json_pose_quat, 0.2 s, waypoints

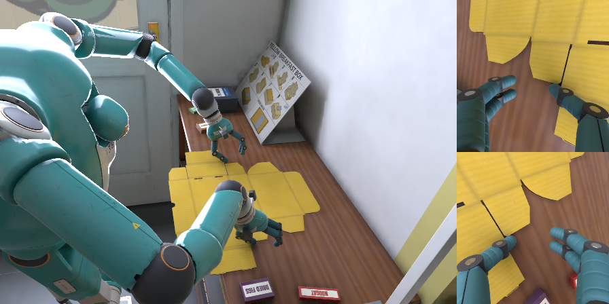R 525 -201 792, 50 7 -86, 81 -38 44, 49, tips 0 -34 146, 12 33 146, -12 33 146. L 529 178 791, 46 -21 -86, -89 -14 -44, 48, tips 0 33 145, 12 -33 147, -12 -33 147. Base. Camera 241 -733 1533, 23 76 -61, 97 -22 8
{"right": {"position": [0.525, -0.201, 0.792], "rotation": [0.115, 0.798, 0.544, 0.234], "gripper": 0.049, "thumb": [0.000, -0.034, 0.146], "index": [0.012, 0.033, 0.146], "middle": [-0.012, 0.033, 0.146]}, "left": {"position": [0.529, 0.178, 0.791], "rotation": [0.078, -0.713, 0.651, -0.250], "gripper": 0.048, "thumb": [0.000, 0.033, 0.145], "index": [0.012, -0.033, 0.147], "middle": [-0.012, -0.033, 0.147]}, "base": [0.000, 0.000, 0.000]}

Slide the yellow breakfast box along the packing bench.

{"right": {"position": [0.524, -0.199, 0.790], "rotation": [0.113, 0.798, 0.544, 0.234], "gripper": 0.058, "thumb": [0.000, -0.042, 0.147]}, "left": {"position": [0.526, 0.177, 0.787], "rotation": [0.076, -0.713, 0.651, -0.249], "gripper": 0.060, "thumb": [0.000, 0.045, 0.146]}}
